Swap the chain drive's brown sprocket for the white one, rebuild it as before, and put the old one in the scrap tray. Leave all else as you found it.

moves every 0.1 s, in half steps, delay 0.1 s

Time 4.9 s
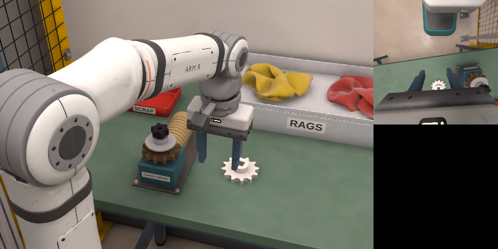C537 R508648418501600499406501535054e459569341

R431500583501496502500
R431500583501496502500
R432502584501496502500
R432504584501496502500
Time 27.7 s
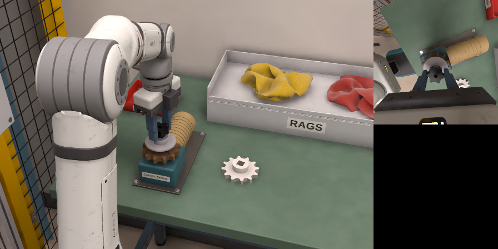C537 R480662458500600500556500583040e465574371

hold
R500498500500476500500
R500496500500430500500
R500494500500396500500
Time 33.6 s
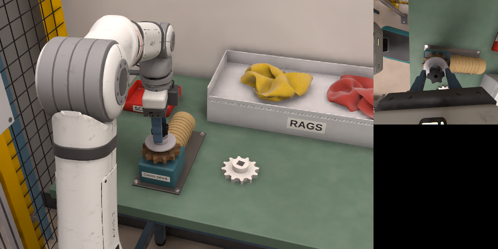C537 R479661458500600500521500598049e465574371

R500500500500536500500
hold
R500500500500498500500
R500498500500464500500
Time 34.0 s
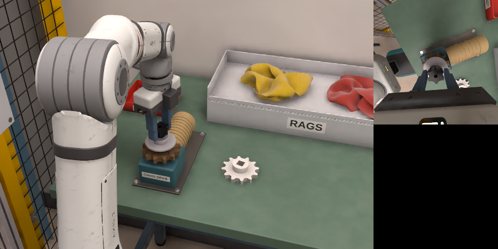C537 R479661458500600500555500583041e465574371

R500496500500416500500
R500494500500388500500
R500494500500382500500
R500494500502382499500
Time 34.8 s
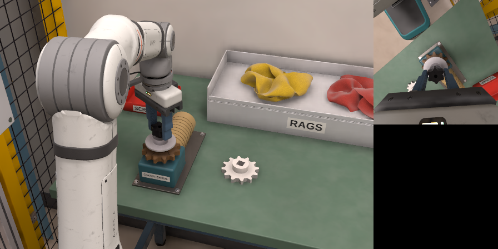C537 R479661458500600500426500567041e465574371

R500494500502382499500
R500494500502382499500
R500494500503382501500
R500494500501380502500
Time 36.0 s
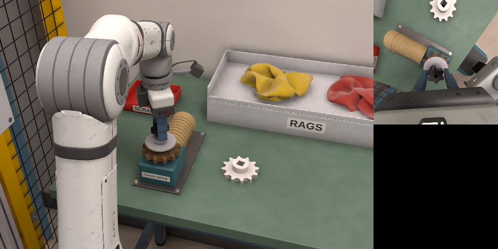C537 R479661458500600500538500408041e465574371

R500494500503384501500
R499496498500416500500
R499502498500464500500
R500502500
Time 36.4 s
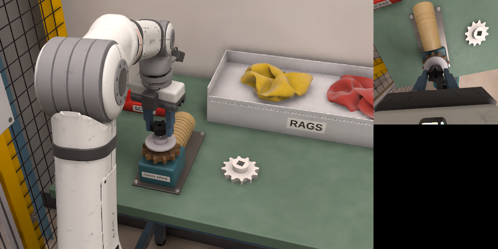C537 R479660458500600500593500462041e465573370

hold
hold
R500494500
R499484498500502500500
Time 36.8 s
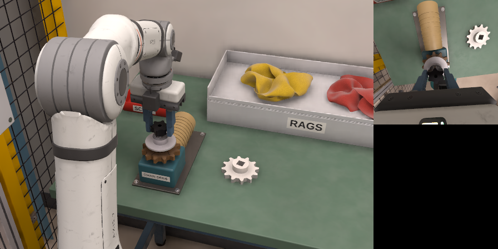C537 R479661458500600500594500465041e465573370

R509478492498530501500
R524474485498570501500
R532480480500594500500
R534492479500600500500
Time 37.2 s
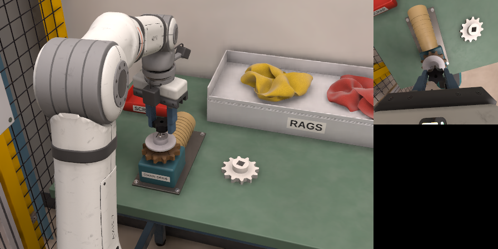C537 R483656456500600500576500435041e465573367

R536502478499604498500
R537506477497610499500
R537506477500612500500
R537508477500614500500
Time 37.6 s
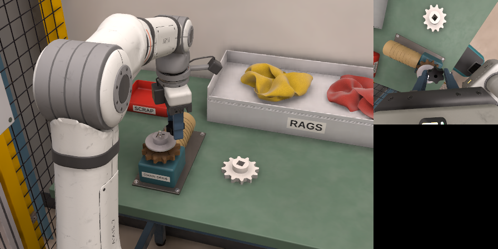C537 R490656451500600500516500401041e466572365

R537514477500614500500
R537518477500614500500
R537524477498614501500
R537532477498612501500
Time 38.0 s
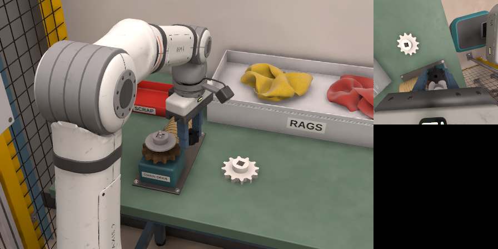C537 R499660445500600500428500431041e468572363

R537550477499612498500
R536568478499610498500
R529586482500590500500
R520598487500562500500
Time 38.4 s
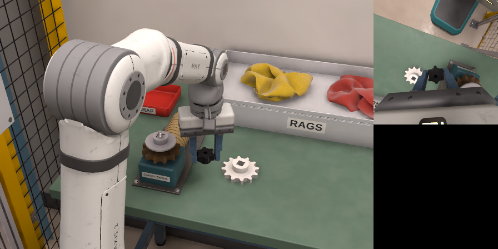C537 R506670441500600500400500498041e471572365

R511592491500534500500
R505576497500514500500
R502550499
R500530500
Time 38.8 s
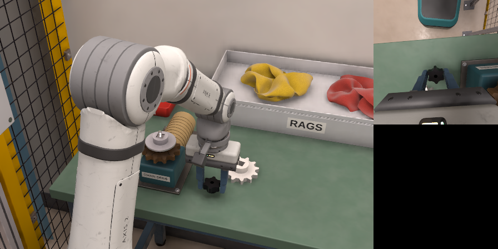C537 R509691439500600499404500529041e476576374

R499512498
hold
R500502500
hold
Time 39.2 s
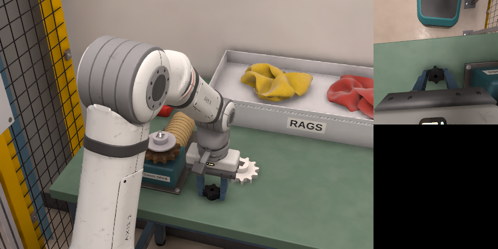C537 R509693439500600500404500529041e477576375

R500500500
hold
hold
hold
hold
R500500500500500500513
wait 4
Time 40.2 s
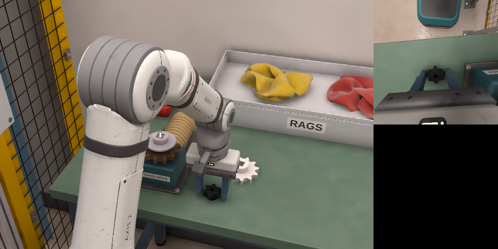C537 R509694439500600500404500529052e477576375

hold
R500484500
R500460500
R498432501
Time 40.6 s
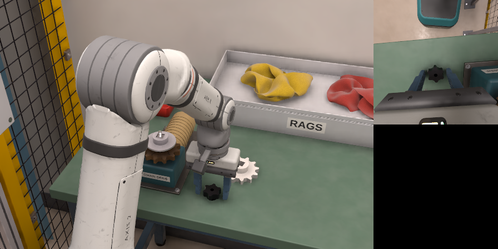C537 R509689439500600500404500529054e475575373

R495410503
R485398510500500500494
R470400516
R454412529
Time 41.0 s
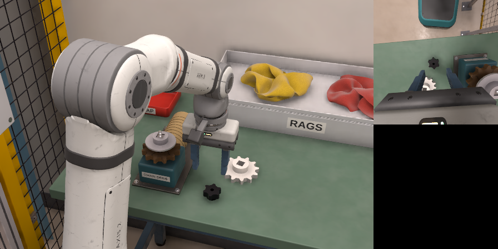C537 R506671441500600500404500529054e472573366

R435430540
R422450549
R413468554
R418496551
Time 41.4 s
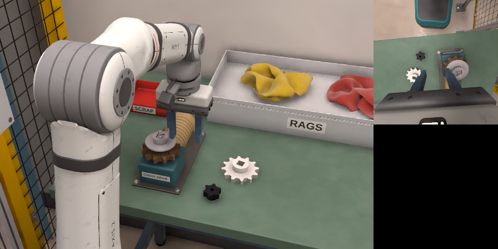C537 R492657450501600500404501529048e467572364

R434526541
R458544526
R482546513
R497534502
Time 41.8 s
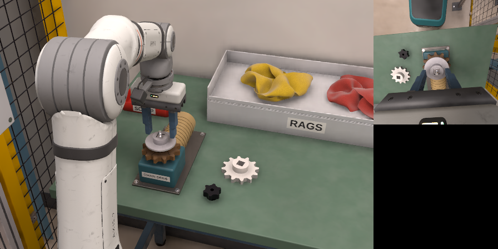C537 R480663458501600499404501529048e465574371

hold
R500502500
hold
R500500500500500500476
hold
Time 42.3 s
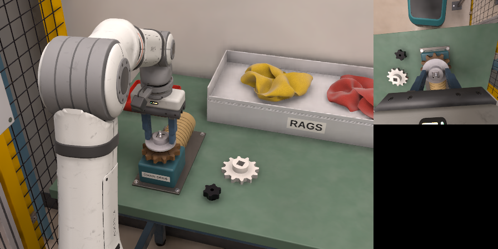C537 R479666458500600500404500529048e465574372

hold
hold
hold
hold
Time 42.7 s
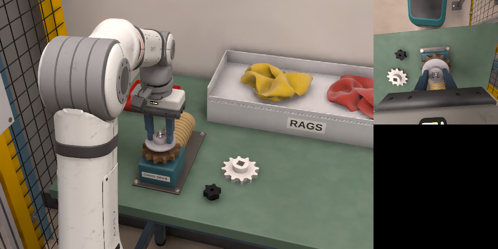C537 R479666458500600500404500529035e465574372

hold
hold
R500466500
R497436502
R476440508
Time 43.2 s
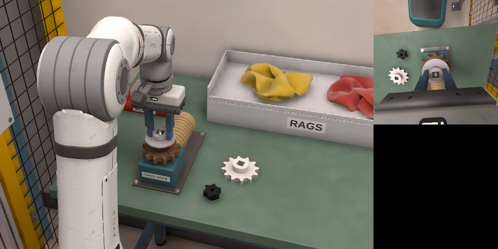C537 R479659458500600500404500529035e465573370

R454466517
R431490526
R415510530
R411534532
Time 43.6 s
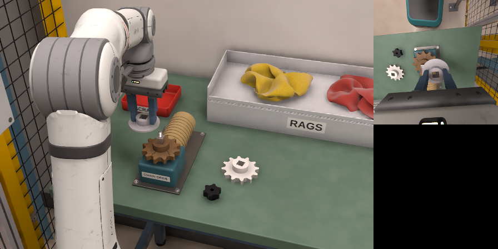C537 R468655462501600500404501529035e462574371

R417552530
R435572524
R451588516
R469598510
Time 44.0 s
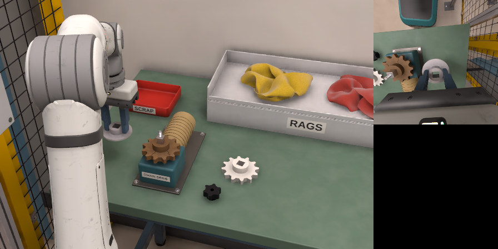C537 R451671468501600499404501529035e457578382

R483598506
R492584503
R498564501
R502540499
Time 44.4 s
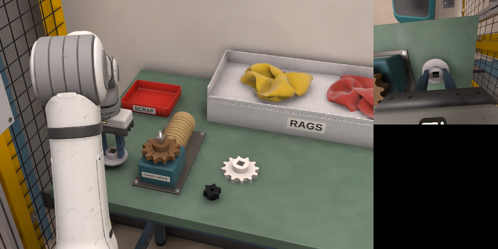C537 R448688469500600500404500529035e455581389

R502522499
R500510500
R500502500
hold
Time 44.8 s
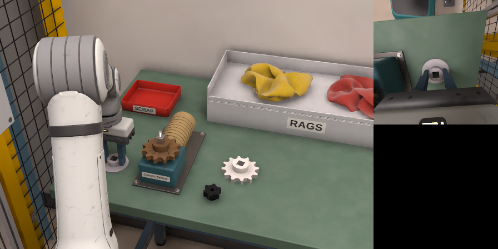C537 R448693469500600500404500529035e455583392

hold
R500502500500500500513
hold
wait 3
R500498500
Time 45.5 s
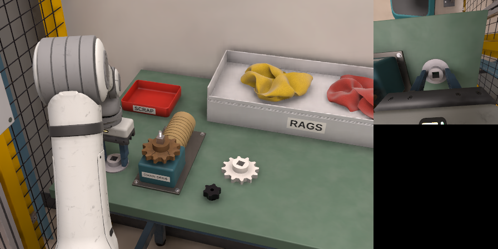C537 R448693469500600500404500529048e455583392

R500486500
R500464500
R502438499
R503418498
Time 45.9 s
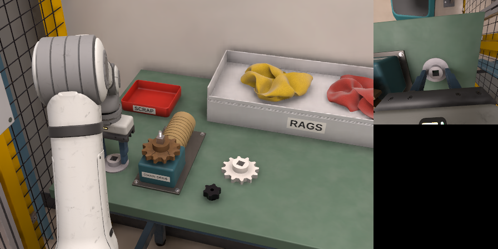C537 R448689469500600500404500529048e455582390

R511408495504500500504
R522408493508500497500
R538414486514500496500
R555426482520500495500
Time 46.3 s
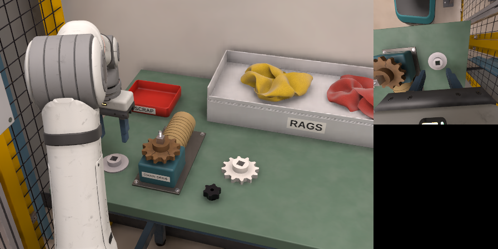C537 R451670468501600503404500529052e457577381

R571442474524500492500
R581460471527500490500
R587478469530500491500
R590492470531500490500
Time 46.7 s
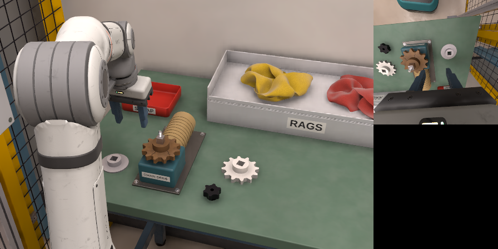C537 R465658463506598521404500529052e460571363

R571520477525502491500
R535554488
R510568496503500498500
R501554502
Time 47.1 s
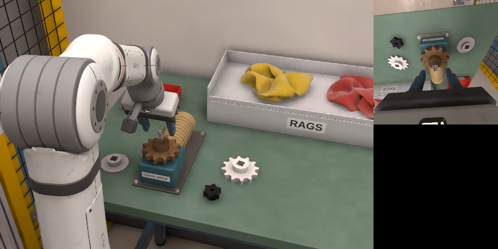C537 R480662458511592537404499529052e462570353

R499530498
hold
hold
hold
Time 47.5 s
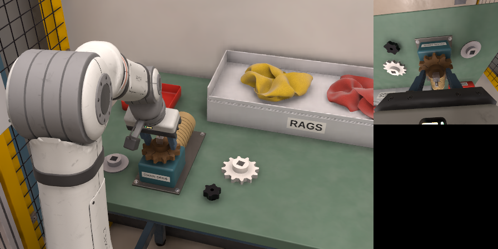C537 R480670458511592538404500529052e462570356

R500500500500500500476
hold
hold
hold
hold
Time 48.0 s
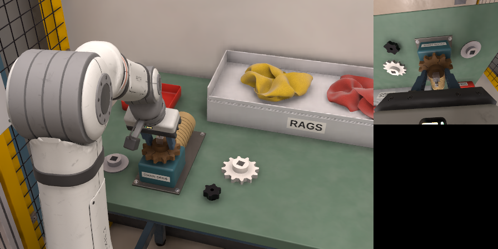C537 R480670458511592538404500529040e462570356

hold
hold
hold
R500472500
R500442500
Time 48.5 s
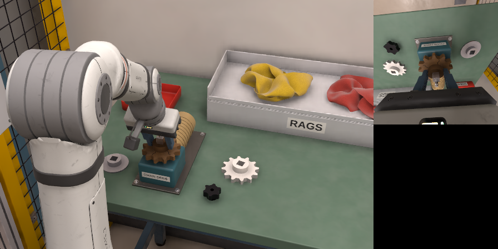C537 R480669458511592537404500529039e462570356

R500426500
R500428504
R495448526500498500500
R491470550500496500500
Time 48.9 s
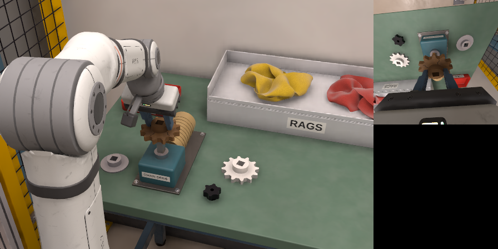C537 R480654459511592538404500529039e461569350

R491492569500494500500
R489504577500492500500
R487510588500492500500
R484514599500492500500
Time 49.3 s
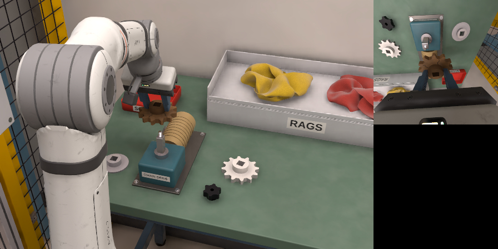C537 R477653477509592537403500523039e462572367

R485518604502490499500
R485520604503490501500
R483520602503490501500
R485522601502490499500
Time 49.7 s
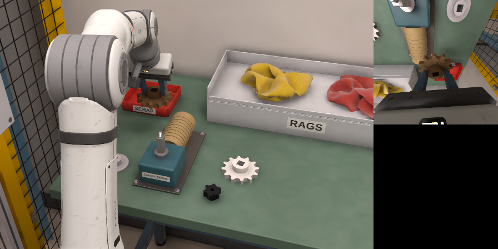C537 R474657497507592538401500517039e463578383

R485524601502492499500
R485526601501492502500
R485530601501490502500
R486534598502490499500
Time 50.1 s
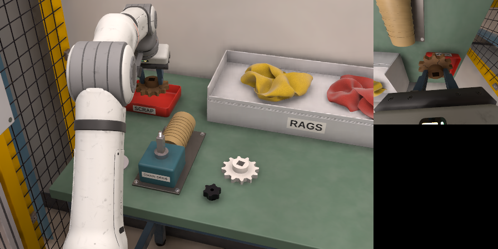C537 R471663519504592538401500510039e463590403

R485542589502492499500
R486546577503494501500
R492544552503496501500
R497534525
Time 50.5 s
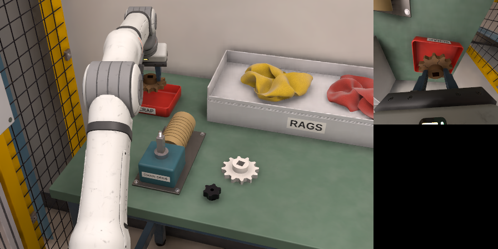C537 R468672538502592538400500505039e463609421

R498516508
hold
hold
R502498499
hold
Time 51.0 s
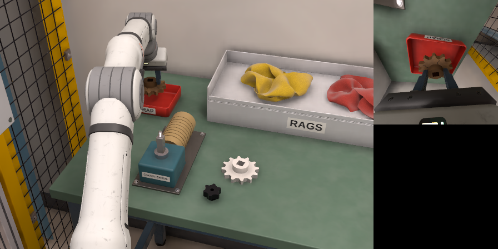C537 R468676540502592539400500504039e463613424

hold
R499522498
R499544498
R500552500
R500546500
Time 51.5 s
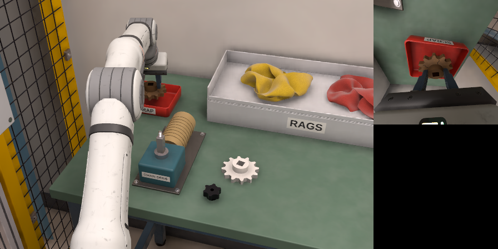C537 R468681540502592539400500504039e463614425

R500534500
R500520500
R500506500
hold
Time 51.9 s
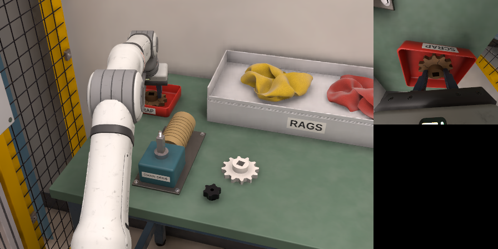C537 R468688540502592539400500504039e463615426

R500506500
hold
R500500500
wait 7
R500498500500500500513
R500500500
hold
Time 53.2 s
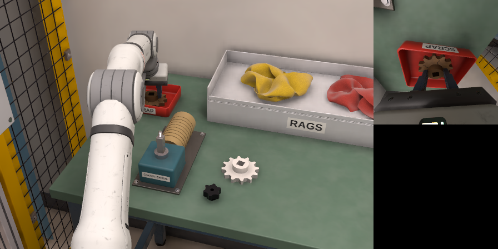C537 R468688540502592539400500504039e463615426

hold
hold
R500484500
R499460498
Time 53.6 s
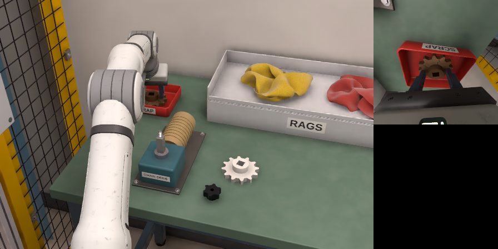C537 R468688540502592539400500504052e463615426

R502430496
R506408491498500501500
R513398483496502500500
R521398470494504499500
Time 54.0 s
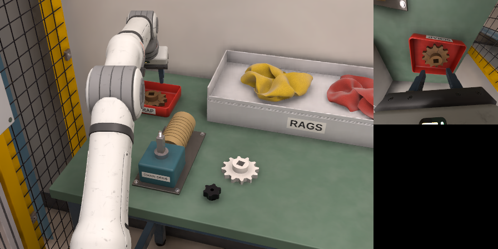C537 R469672539501592538400500505052e463612424

R537414453493508500500
R551434435491512501500
R562462421489514502500
R567484414487516501500
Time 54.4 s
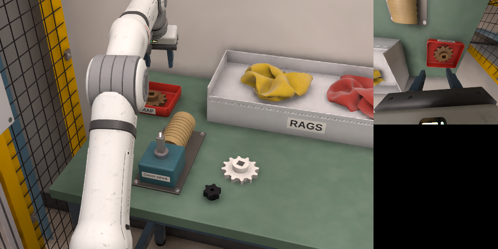C537 R478655527504594533401500512052e466603417

R569498410485516502500
R569500410485516502500
R569500410488516503500
R569500410488516503500
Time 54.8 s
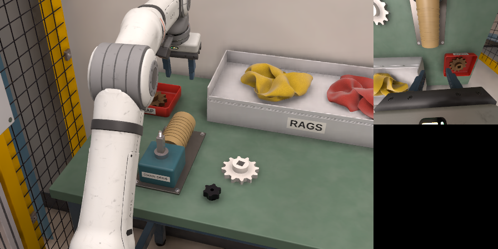C537 R493654507505597523403500524052e471592404

R569500410486516504500
R567500411486516504500
R567500411486516504500
R567500411486516504500
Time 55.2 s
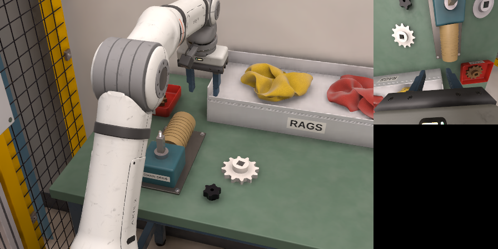C537 R507654488505599514406499535052e476585393

R567508414486516504500
R565522415487516506500
R557546425489514505500
R546570441492510503500
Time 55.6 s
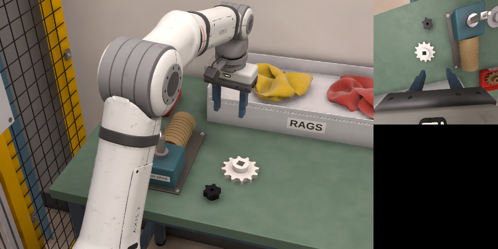C537 R523659467501600503412499547052e481581384

R530588460494508501500
R518594477
R510580486498502501500
R504558495
